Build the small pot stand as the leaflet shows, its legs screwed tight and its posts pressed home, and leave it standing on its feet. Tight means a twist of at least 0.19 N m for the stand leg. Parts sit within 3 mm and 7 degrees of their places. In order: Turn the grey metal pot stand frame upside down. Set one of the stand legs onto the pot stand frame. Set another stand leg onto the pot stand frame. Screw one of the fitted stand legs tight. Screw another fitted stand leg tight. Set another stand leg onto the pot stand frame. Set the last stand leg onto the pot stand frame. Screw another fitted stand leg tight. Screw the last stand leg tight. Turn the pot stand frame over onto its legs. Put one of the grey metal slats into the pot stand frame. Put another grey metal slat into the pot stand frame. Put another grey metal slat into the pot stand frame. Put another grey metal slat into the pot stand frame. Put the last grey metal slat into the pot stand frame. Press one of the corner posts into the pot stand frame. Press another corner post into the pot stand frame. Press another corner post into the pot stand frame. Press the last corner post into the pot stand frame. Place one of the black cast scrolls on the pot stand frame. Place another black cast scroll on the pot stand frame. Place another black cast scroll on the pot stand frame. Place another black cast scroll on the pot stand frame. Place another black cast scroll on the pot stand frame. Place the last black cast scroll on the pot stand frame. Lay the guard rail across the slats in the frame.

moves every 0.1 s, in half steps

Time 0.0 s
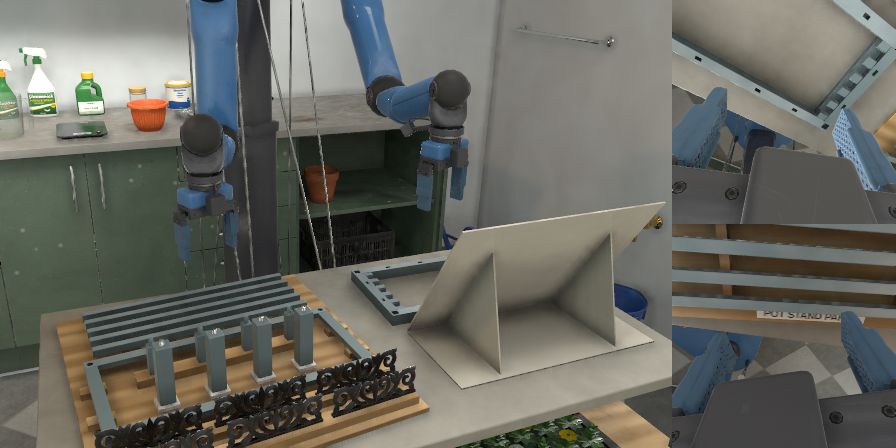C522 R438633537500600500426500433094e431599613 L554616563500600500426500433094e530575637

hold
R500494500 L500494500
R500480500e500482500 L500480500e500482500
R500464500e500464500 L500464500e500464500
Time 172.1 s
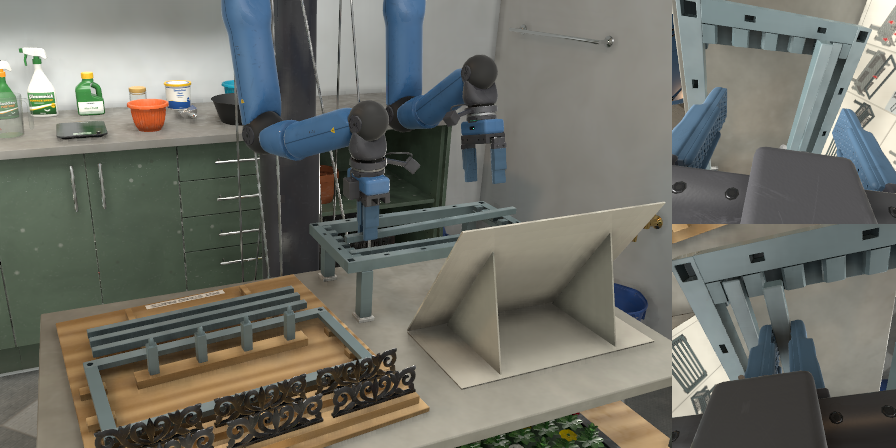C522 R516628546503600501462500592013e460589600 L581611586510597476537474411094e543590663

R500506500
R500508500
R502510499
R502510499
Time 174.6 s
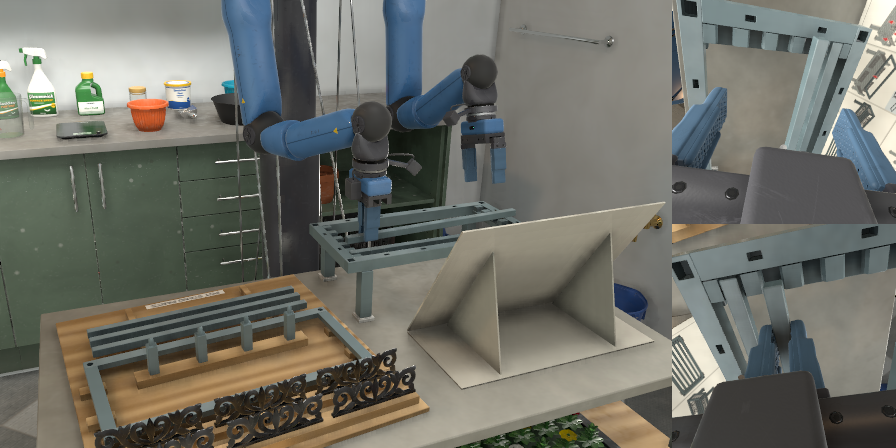C522 R516628546501600501461500592013e460589600 L581611586510597476537474411094e543590663

hold
R500498500
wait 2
R499500498
R499502498
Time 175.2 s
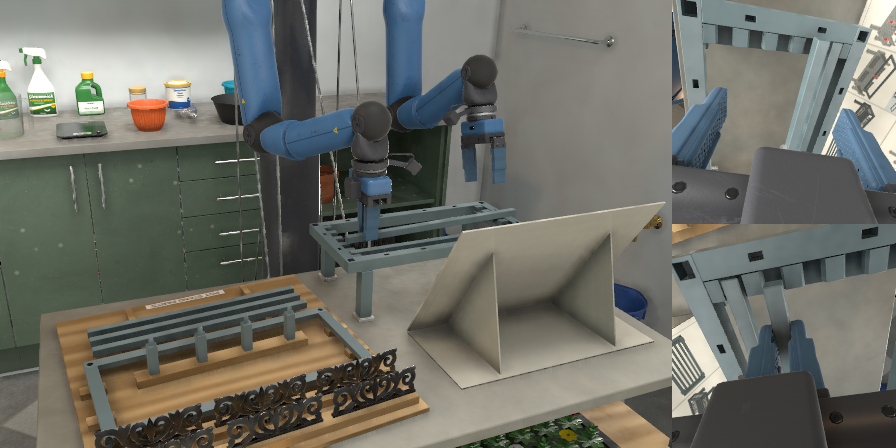C522 R516628546501600501461500592013e460589600 L581611586510597476537474411094e543590663

R499504498500500497500
R499506498502500496500
R499510498
R498512501
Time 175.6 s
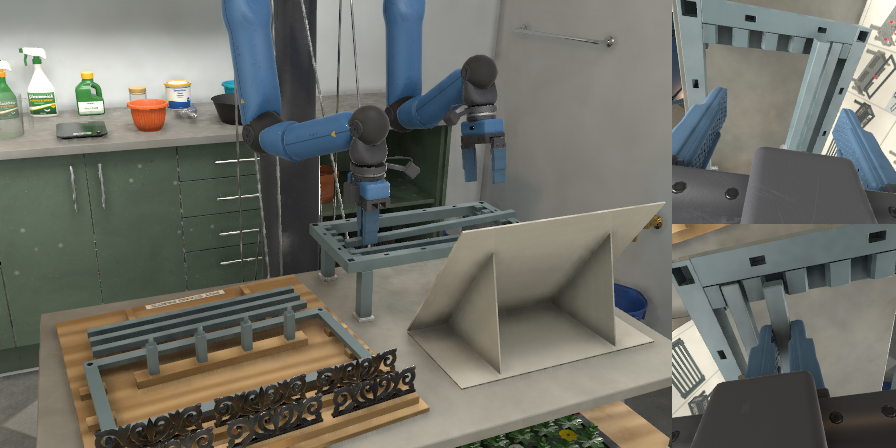C522 R516630545502600501462500592013e460589600 L581611586510597476537474411094e543590663

R497510500
R497508500
R496506498
R496502498500500500500
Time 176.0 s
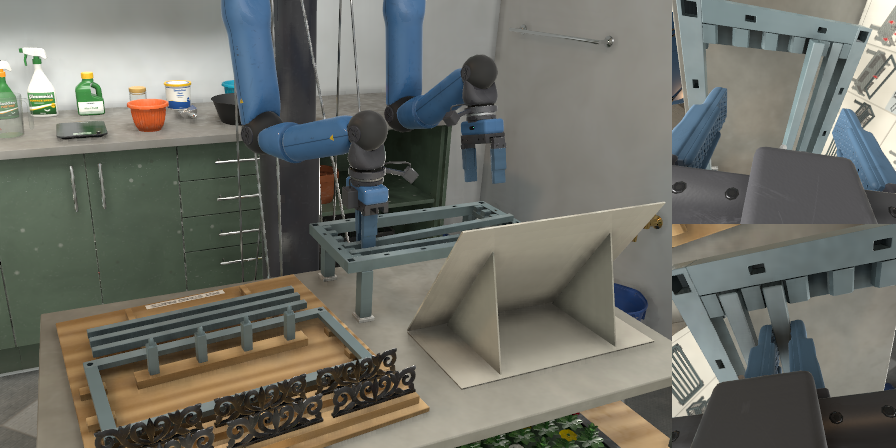C522 R515632545502600501462500592013e459589600 L581611586510597476537474411094e543590663

R499502498498500501500
R500502500498500501500
R500502500498500501500
R502502499498500501500
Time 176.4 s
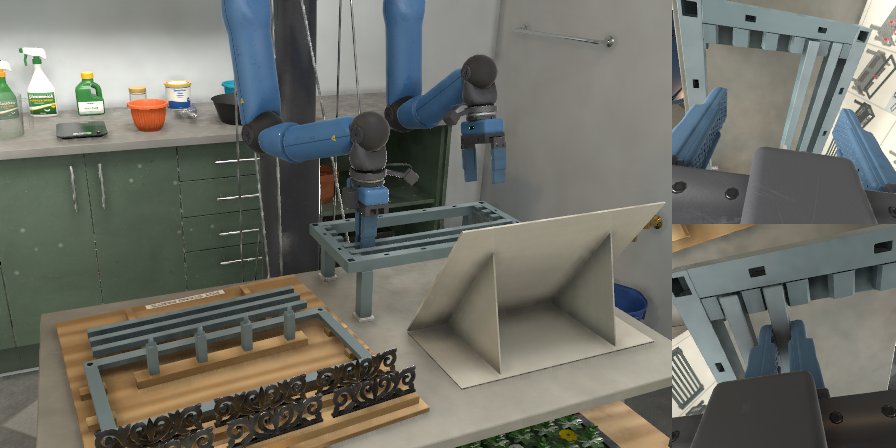C522 R515633545499600499462500592013e459589601 L581611586510597476537474411094e543590663

R503502500
R503502500500500500500
hold
hold
R500498500502500499500
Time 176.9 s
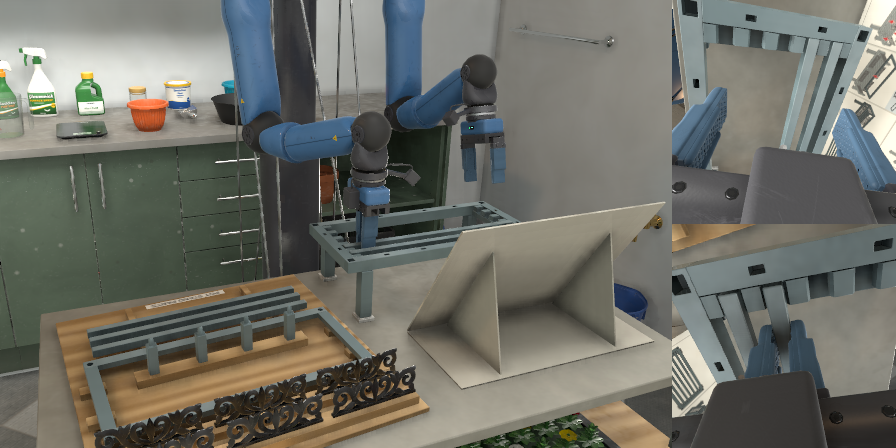C522 R515633545499600499462500592013e460589600 L581611586510597476537474411094e543590663

hold
hold
hold
R500500500499500498514
R501502502498498501506
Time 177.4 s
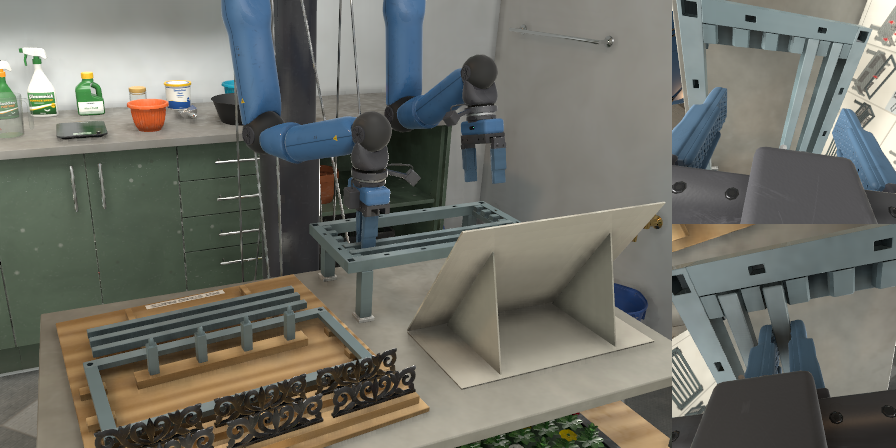C522 R515633545499600499462500592013e460589600 L581611586510597476537474411094e543590663

hold
R501502502501500502500
hold
R500498500498502501500
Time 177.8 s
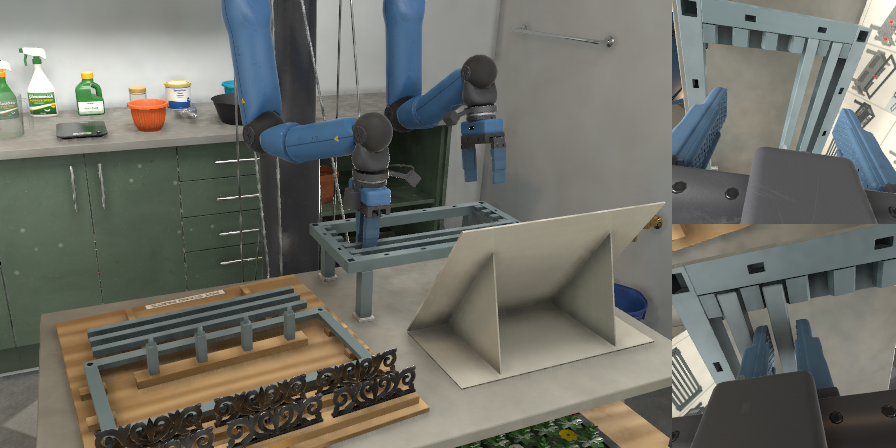C522 R515633545498600500461499592019e460589600 L581611586510597476537474411094e543590663

R500486500
R497472500499498498500
R486462493497498497500
R472462484497498497505
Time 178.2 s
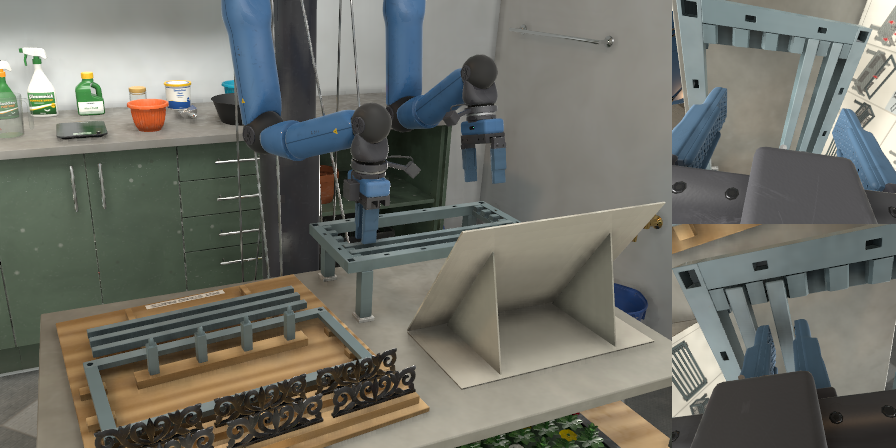C522 R514628544499600498461501592019e460589600 L581611586510597476537474411094e543590663

R444476473
R417492462500496500500
R402506456
R395516454501496502500
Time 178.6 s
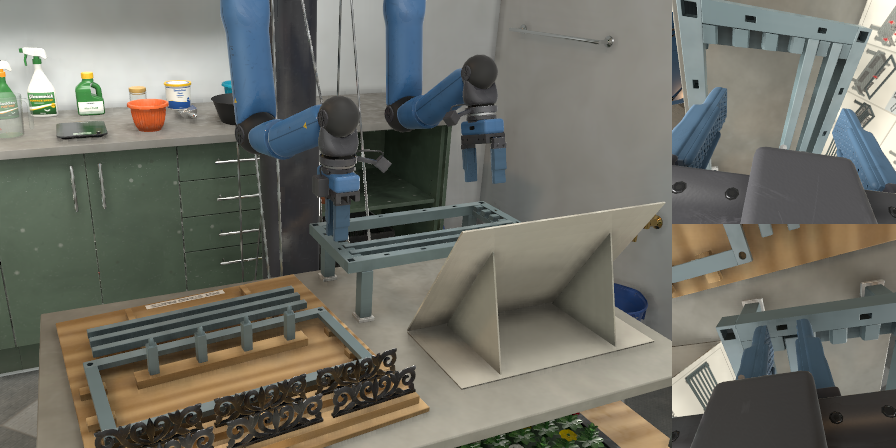C522 R498625537500600498459502591024e455590602 L581611586510597476537474411094e543590663

R391518452503496503500
R389518454
R389522456501498502500
R389526459501496502500
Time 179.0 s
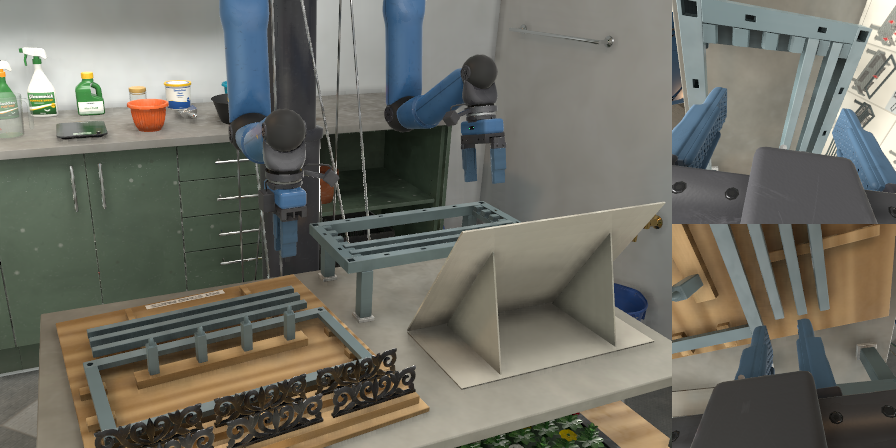C522 R473629527500600500457500590024e452590602 L581611586510597476537474411094e543590663

R389528459
R390530461501498502500
R390532461
R388532465
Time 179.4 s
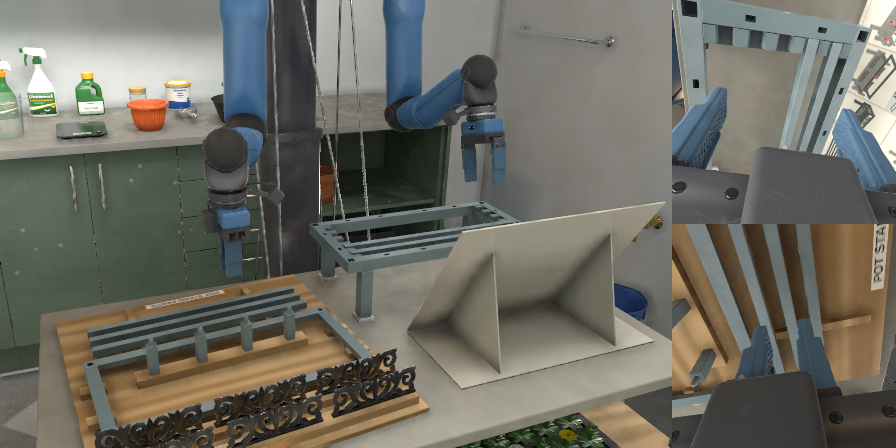C522 R449636518500600501456499590024e449589597 L581611586510597476537474411094e543590663

R388532468498498501500
R388532468
R388530465498498501500
R390530464
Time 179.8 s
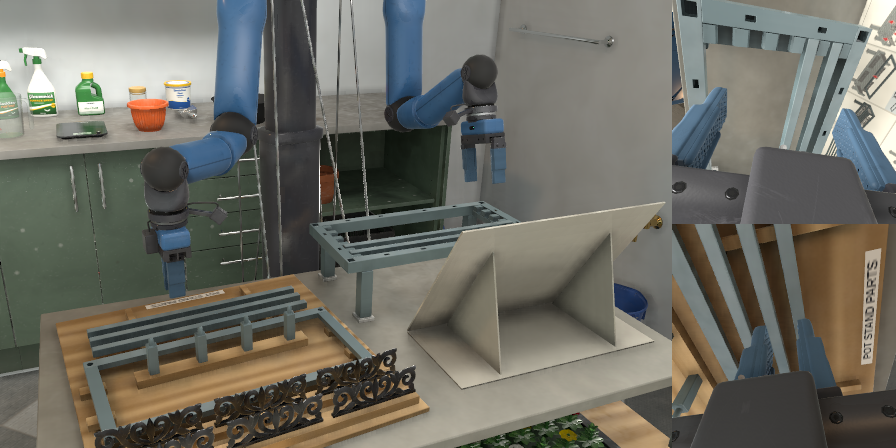C522 R427642512500600501455499589024e443587588 L581611586510597476537474411094e543590663

R396526461498498501500
R408522464
R430516472498498501500
R456510482
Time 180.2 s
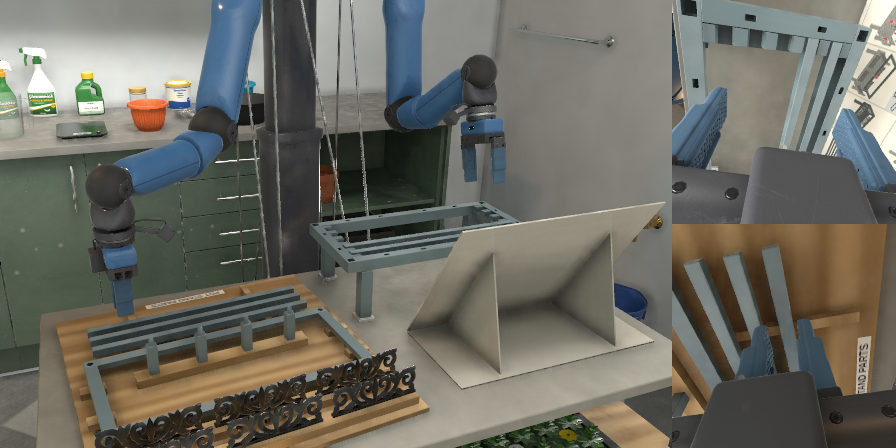C522 R404649504500600500453500588024e435583577 L581611586510597476537474411094e543590663

R480504491
hold
R500498500
hold
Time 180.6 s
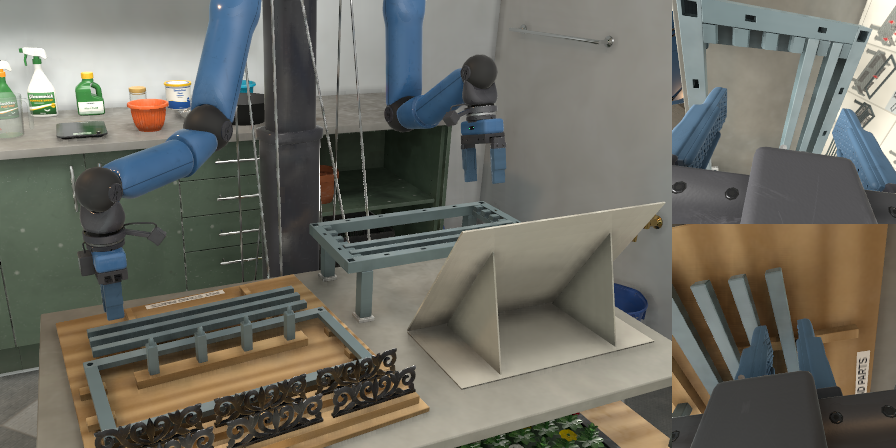C522 R402649503500600500453500588024e434582575 L581611586510597476537474411094e543590663

R499502498
R499508498
R499516498
R497526500
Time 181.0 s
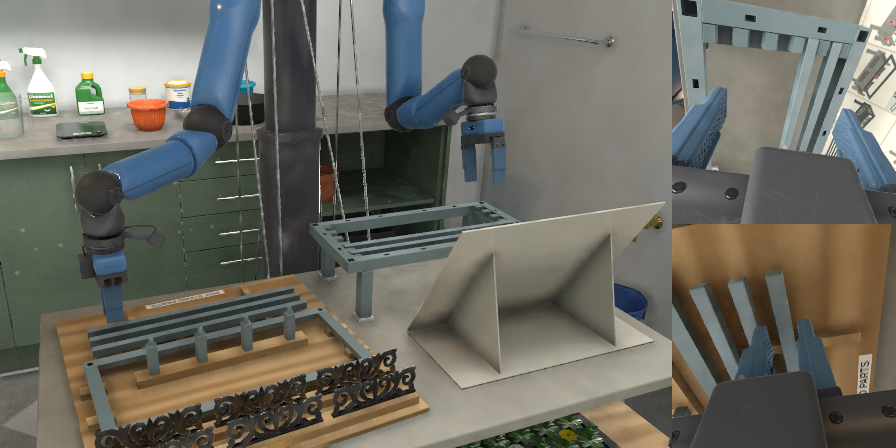C522 R401651502500600500453500588024e433581575 L581611586510597476537474411094e543590663

R497530500500500500476
R499526498
R500518500
R500508500
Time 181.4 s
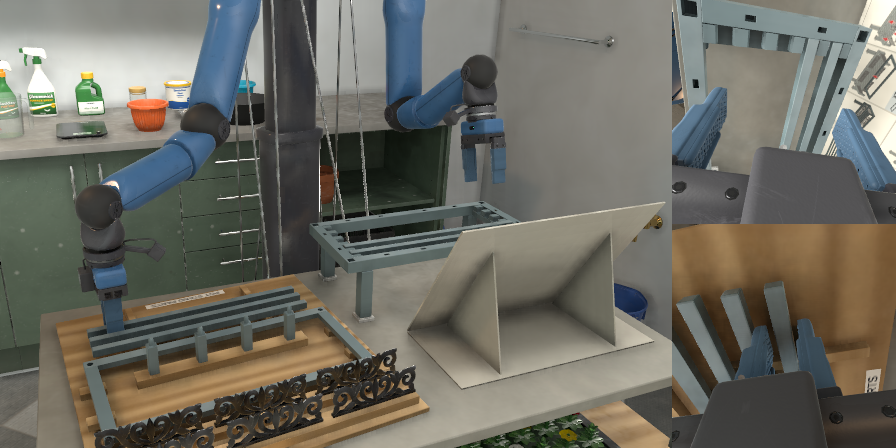C522 R401657502500600500453500588022e433581573 L581611586510597476537474411094e543590663

hold
hold
hold
hold
R501488502
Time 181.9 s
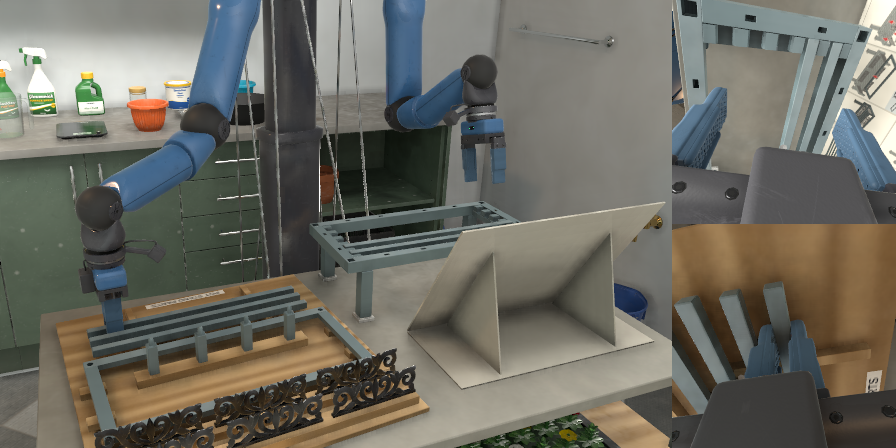C522 R401657502500600500453500588013e433580573 L581611586510597476537474411094e543590663

R507474505500502497500
R524458514501504489500
R544444526501508479500
R570438538501510473500
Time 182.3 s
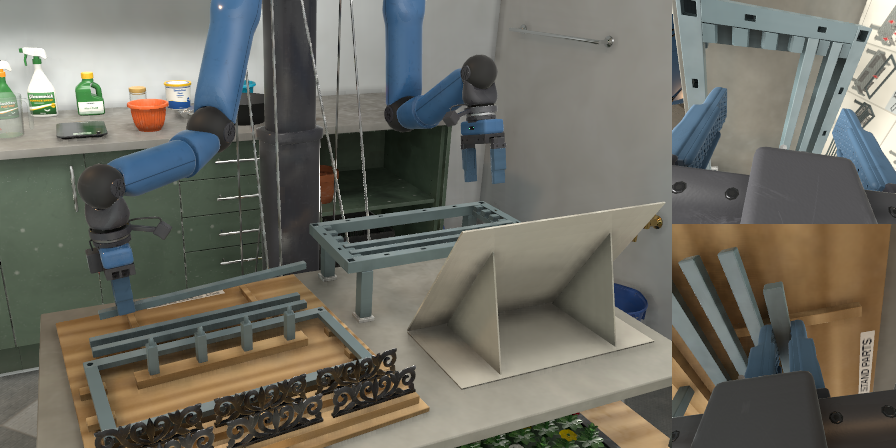C522 R408647506510600499457505590013e435583578 L581611586510597476537474411094e543590663

R591438547501508470500
R603442550501504476500
R609446548503500482500
R612452545505498491500
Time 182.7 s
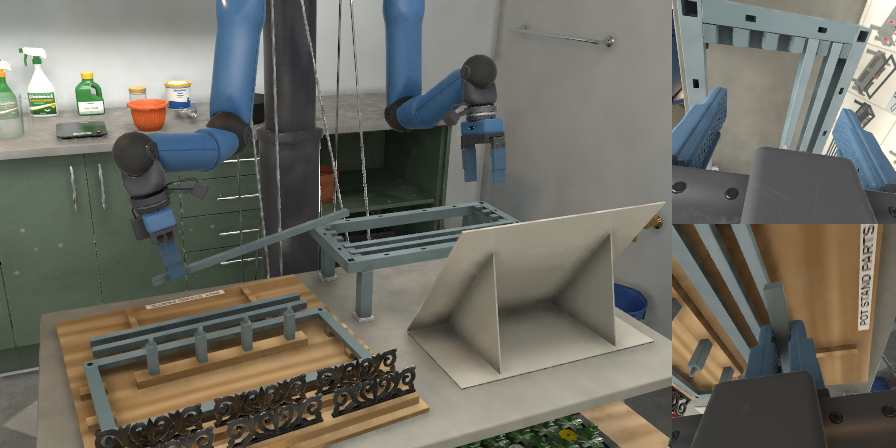C522 R431634516524597500461510592013e442588590 L581611586510597476537474411094e543590663

R614460541505496496500
R615466540501496502500
R614470541501496507500
R612476542500498510500
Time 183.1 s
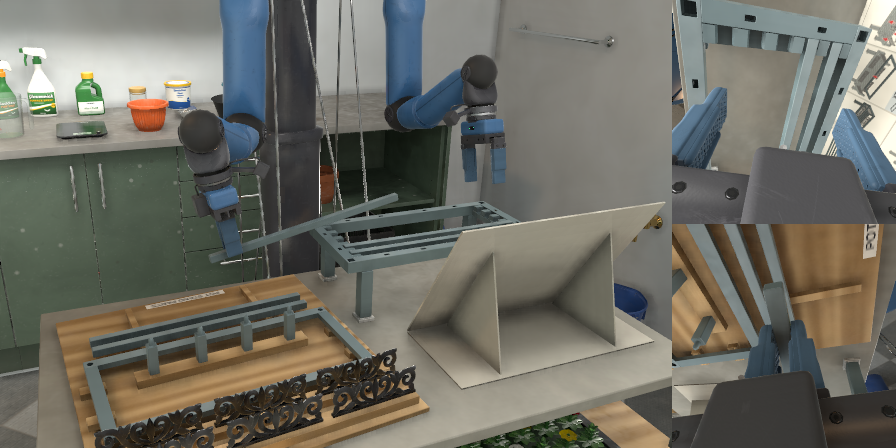C522 R453628524520598500459508591013e448590601 L581611586510597476537474411094e543590663

R611478541498498510500
R610480536496500511500
R609484535495500509500
R613492539495500507500
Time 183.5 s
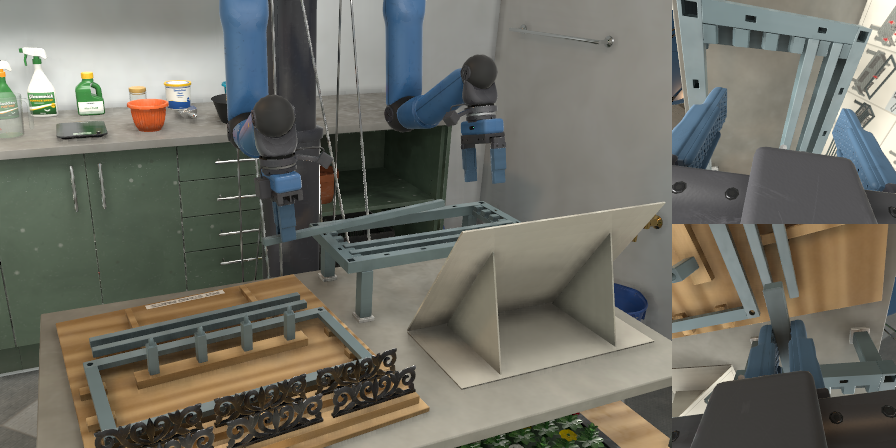C522 R480623533508600496458507591013e450590607 L581611586510597476537474411094e543590663

R615498548497502505500
R611502556501502504500
R606504563506502501500
R589510561510504500500
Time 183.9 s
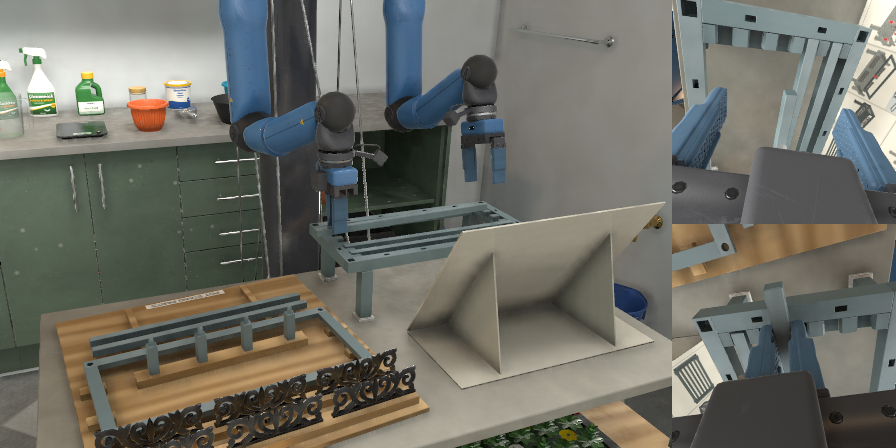C522 R503624546503600496460505592013e452590607 L581611586510597476537474411094e543590663

R570512554510504500500
R546512534507502499500
R524510517506500498500
R511504507
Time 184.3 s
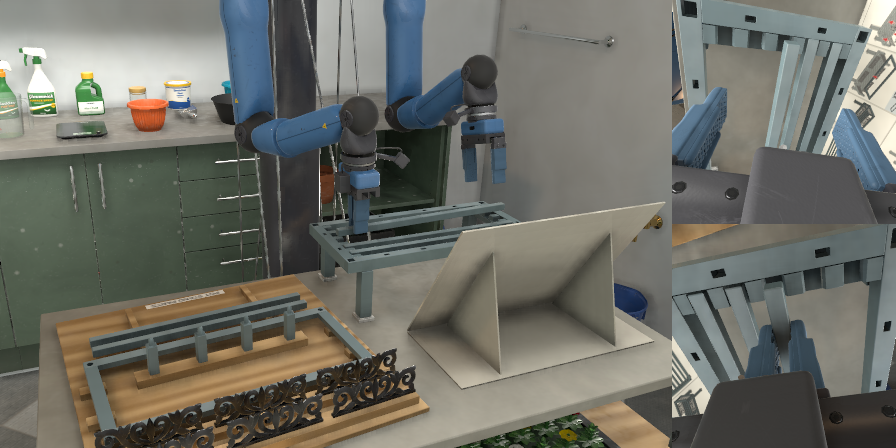C522 R512627553502600501462500592013e455590606 L581611586510597476537474411094e543590663

R504500502
hold
hold
R503500500
R504502499502500496500
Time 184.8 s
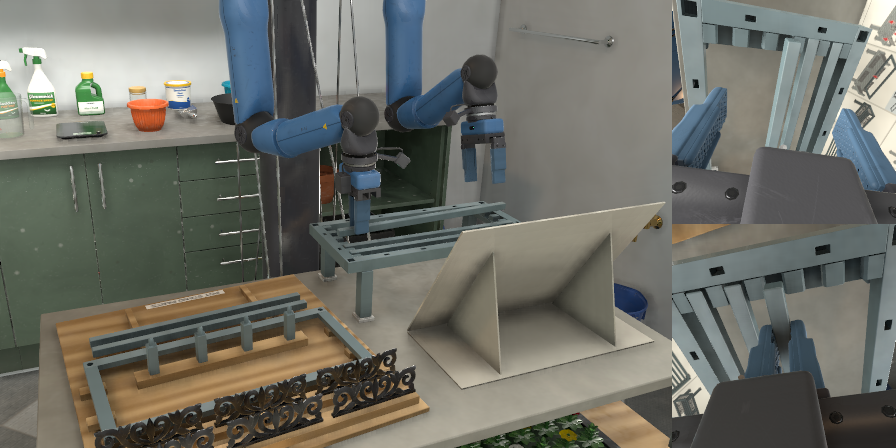C522 R512627553503600501462500592013e455590605 L581611586510597476537474411094e543590663

R504506499
R502508499
R500510500
R498512501
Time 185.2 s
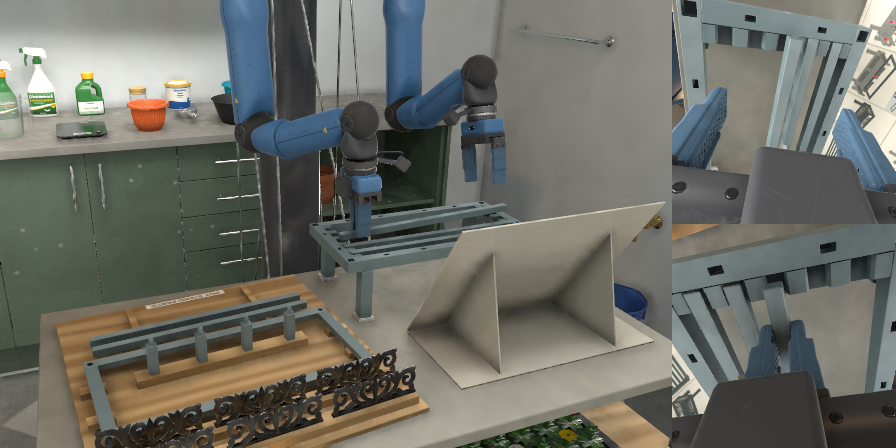C522 R513629552504600502462500592013e455590605 L581611586510597476537474411094e543590663

R498510501
R497508500
R496506498
R496502498
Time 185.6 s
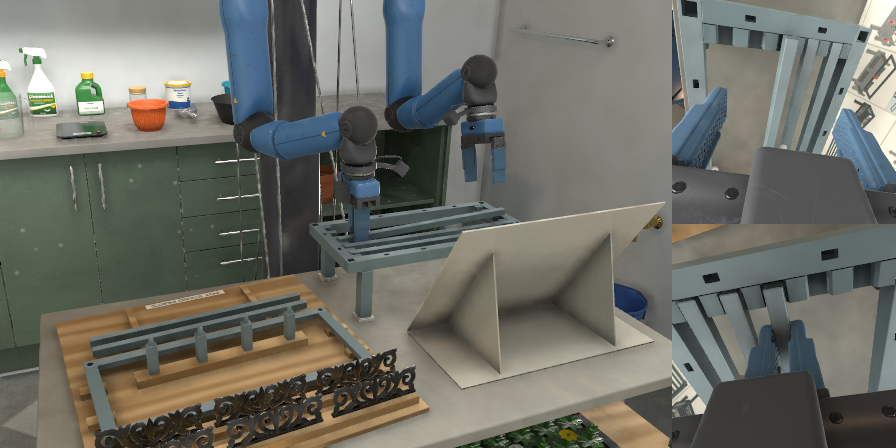C522 R512631552504600502462500592013e454590606 L581611586510597476537474411094e543590663

R499500498500500500500
R502500499500500503500
R502502499
R502504499498500501500
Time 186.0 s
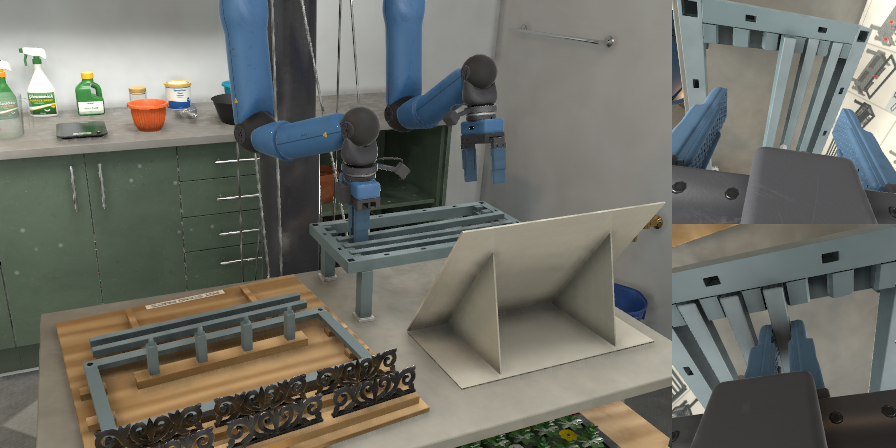C522 R512632552502600502462499592013e454590606 L581611586510597476537474411094e543590663

hold
R502500499498500501500
hold
hold
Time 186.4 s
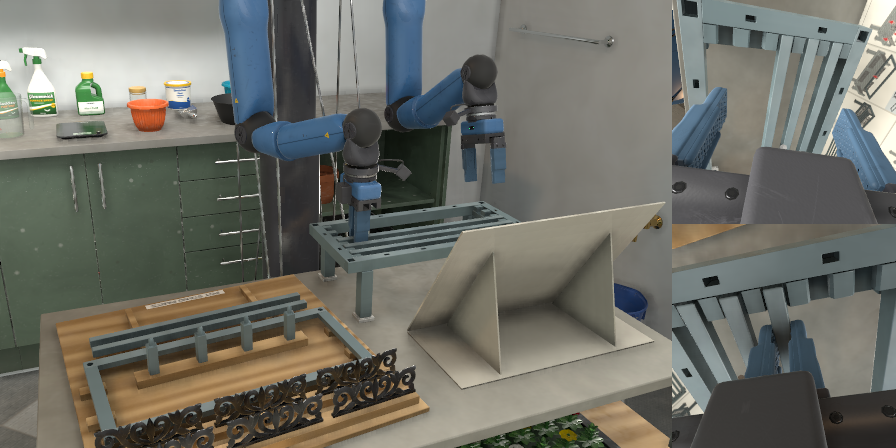C522 R512633552500600501462499592013e455590606 L581611586510597476537474411094e543590663

R502500499500500500515
R503500500500500500506
hold
R502498499
hold
R500496500
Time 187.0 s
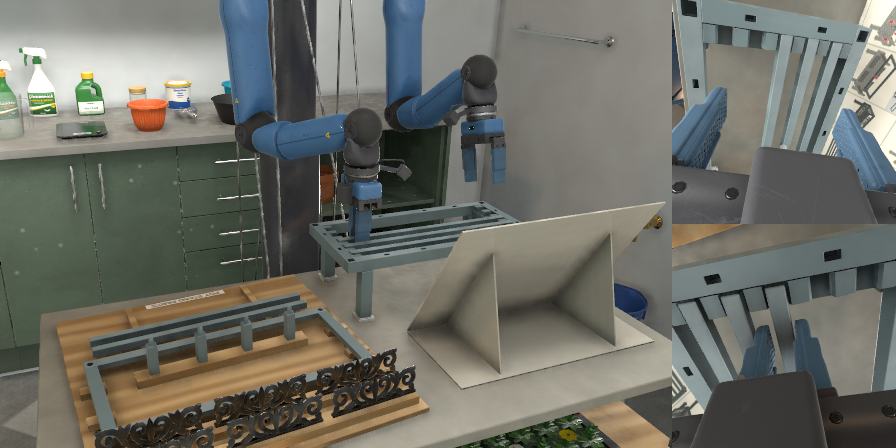C522 R512632552500600500462500592019e455590605 L581611586510597476537474411094e543590663

R497480500497500500500
R493464495496500498500
R479462484496500495500
R456466469496498495505
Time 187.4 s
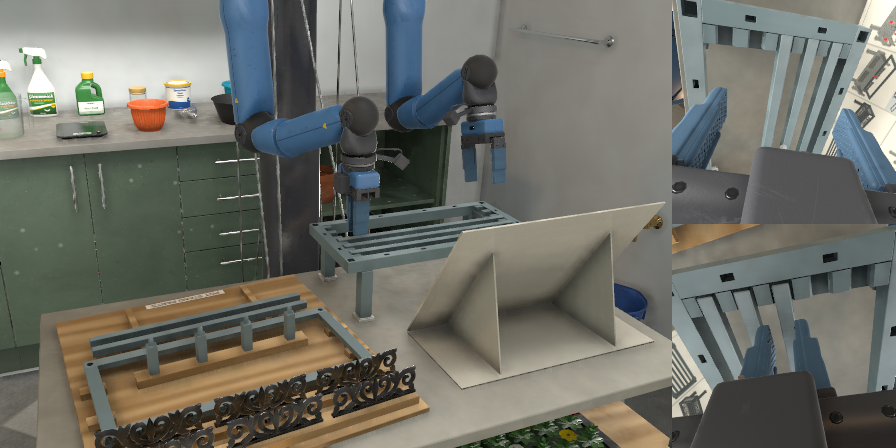C522 R510626550502600498462503592019e454590606 L581611586510597476537474411094e543590663

R426486454498498501500
R405506444501498504500
R394520440504498505500
R391526440504498505500
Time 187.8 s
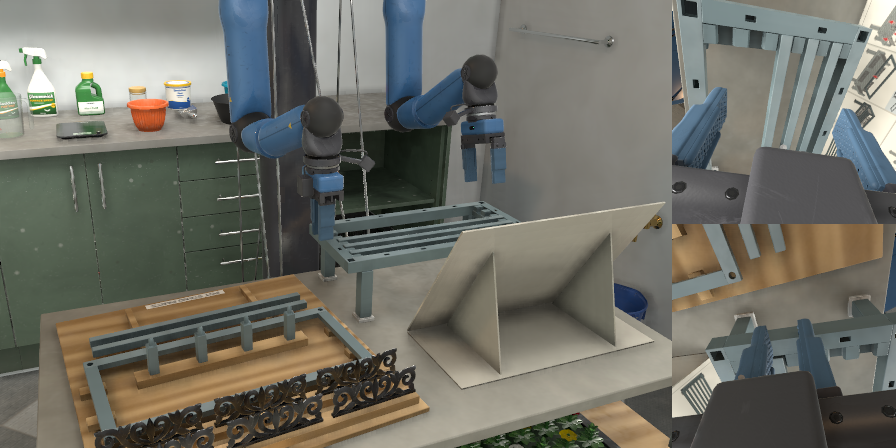C522 R491626539501600499460501592024e452590606 L581611586510597476537474411094e543590663

R391526440504498505500
R391528440
R389528444503498503500
R389528447
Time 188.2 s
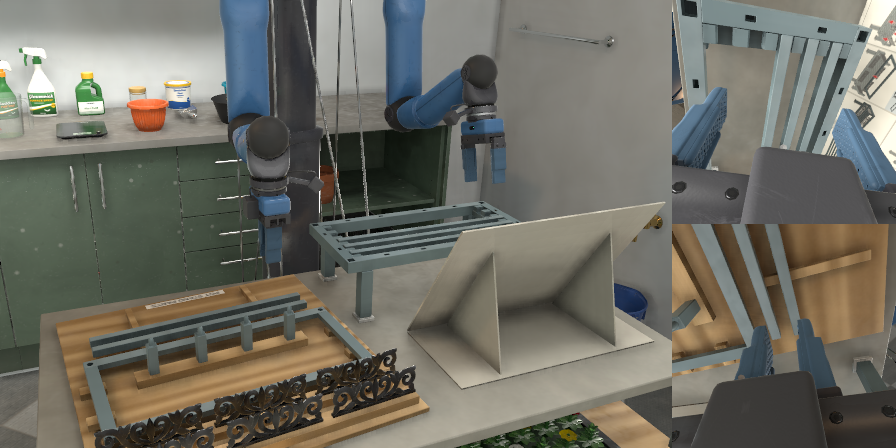C522 R466632525499600502459498591024e451590601 L581611586510597476537474411094e543590663

R387528445501500502500
R388528442501500502500
R387530445
R386532446498498501500
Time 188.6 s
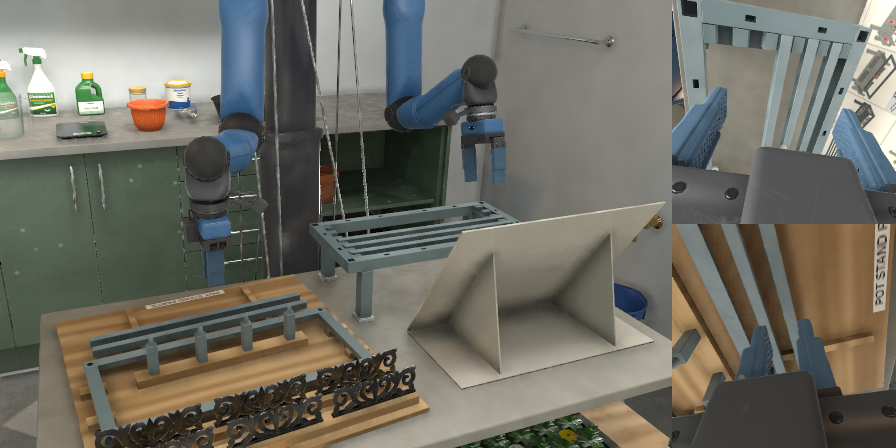C522 R441639513499600503459497591024e448588591 L581611586510597476537474411094e543590663

R386530446497496500500
R386528446497496500500
R392528447496496501500
R403526448496494501500
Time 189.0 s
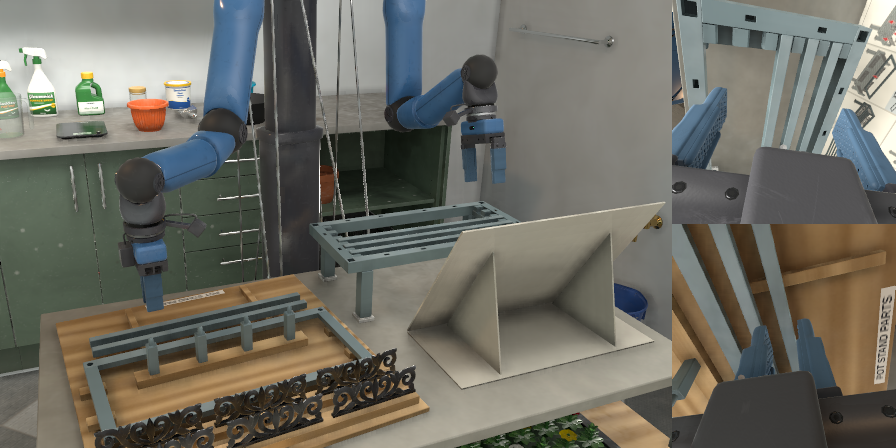C522 R417645502500600502456499590024e439583577 L581611586510597476537474411094e543590663

R426518460497494503500
R451510475497496503500
R478504489
hold
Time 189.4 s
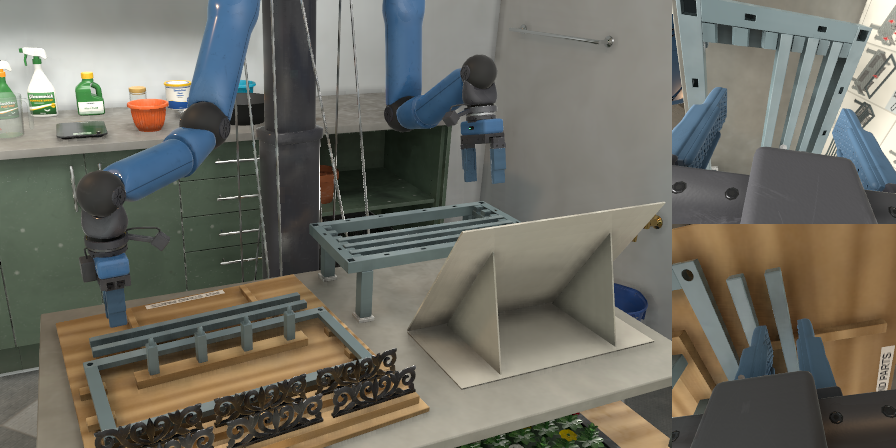C522 R405648495500600500453500588024e433579570 L581611586510597476537474411094e543590663

hold
R500500500
R499502498
R499510498
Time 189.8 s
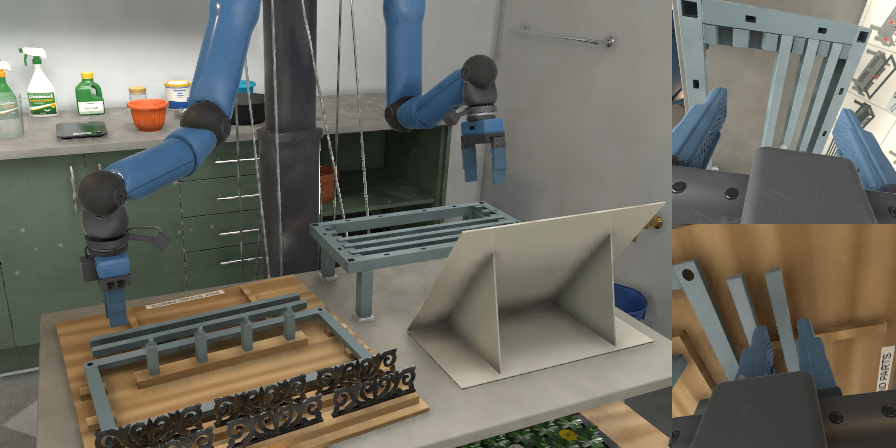C522 R405648496499600500453500588024e433579570 L581611586510597476537474411094e543590663

R499520498
R499530496
R499536496500500500476
R500530497
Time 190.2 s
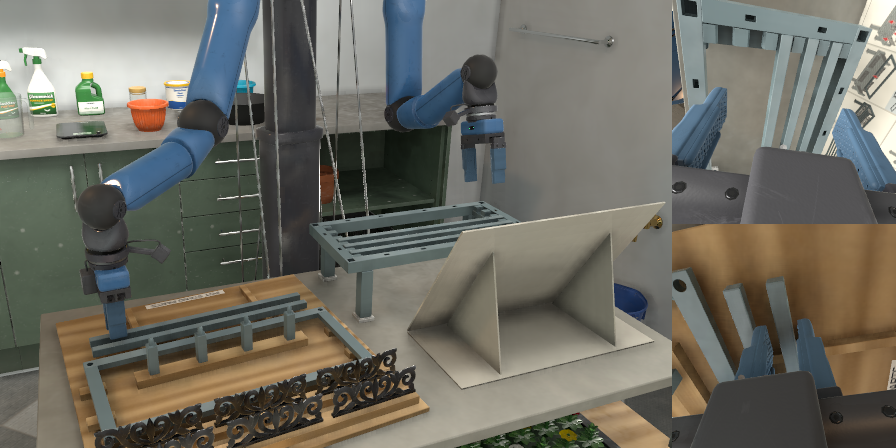C522 R405655495500600500453500588024e433577567 L581611586510597476537474411094e543590663

R500520500
R501510502
hold
hold
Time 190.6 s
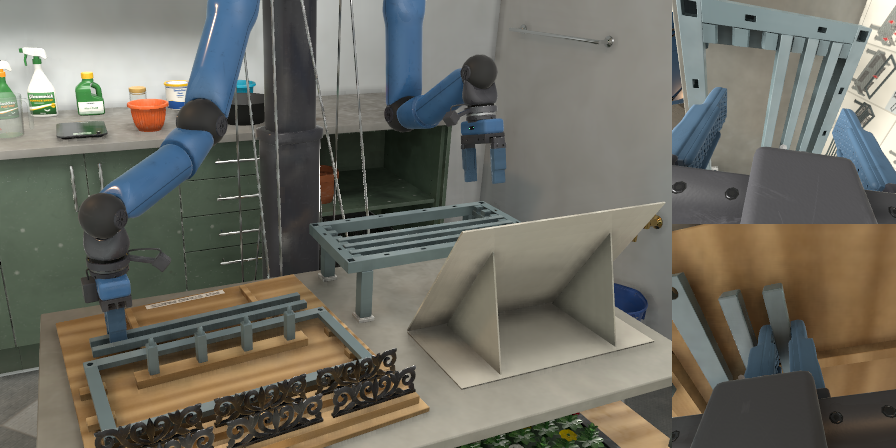C522 R405658495499600500453500588014e432577567 L581611586510597476537474411094e543590663

hold
hold
R500490500
R500478500
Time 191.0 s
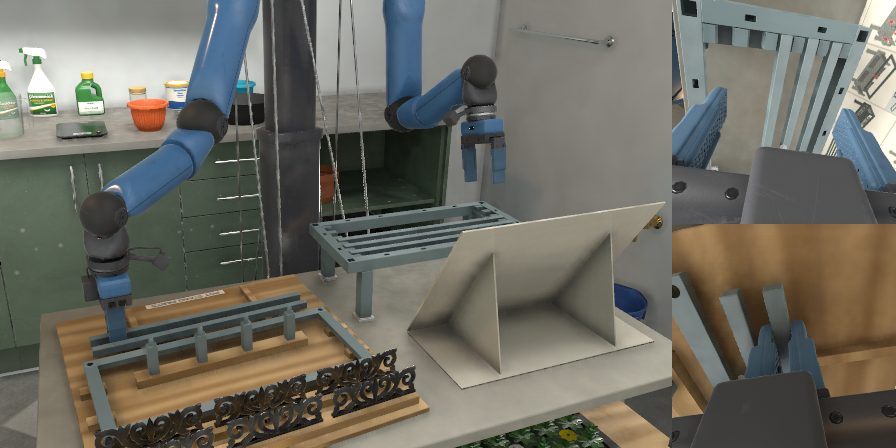C522 R405656495499600500453500588013e433577567 L581611586510597476537474411094e543590663

R508462504502502496500
R517448512504502492500
R535432523505504491500
R553424536507506486500
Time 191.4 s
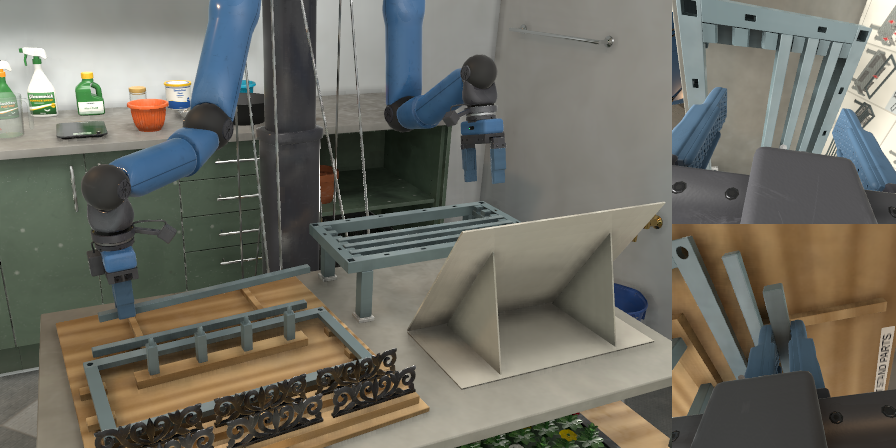C522 R410644498504600502456500590013e435580571 L581611586510597476537474411094e543590663

R572420547505506488500
R587422553505504491500
R597436555501504494500
R603450555497502497500
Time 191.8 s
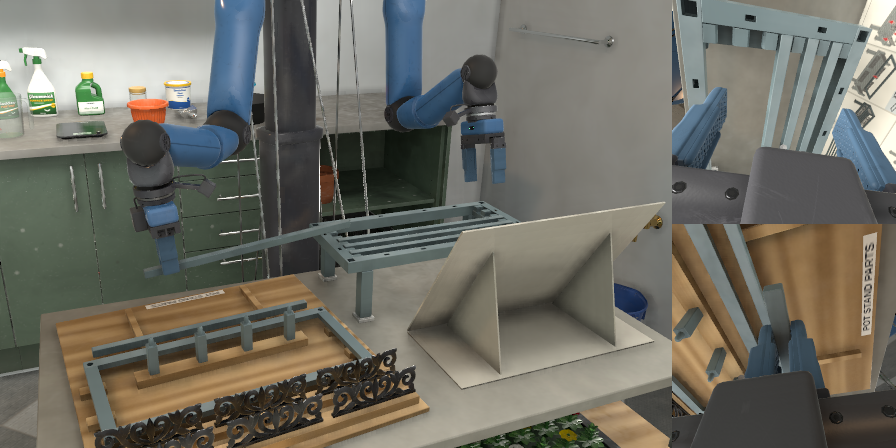C522 R427630508509600502459502591013e442585583 L581611586510597476537474411094e543590663

R610462555494502499500
R613472549493502501500
R615480548493502501500
R614486551494502499500
